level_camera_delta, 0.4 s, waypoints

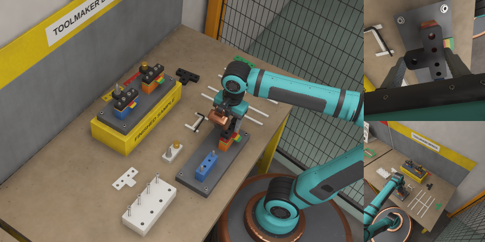R 237 1176 1016, 0 100 0, 84 0 -55, 72. Camera 1292, 5 76 65, 100 -7 0

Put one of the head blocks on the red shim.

R499505499500500500490
